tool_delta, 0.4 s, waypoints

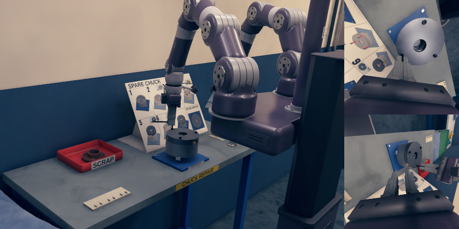R 193 436 1483, -47 71 -53, -48 -71 -52, 21. L 30 473 1385, 0 100 -1, 15 -1 -99, 4. Base. Camera 616, 2 30 95, 100 -7 0

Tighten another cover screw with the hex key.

R500500500 L500499501501500507496 B500500500
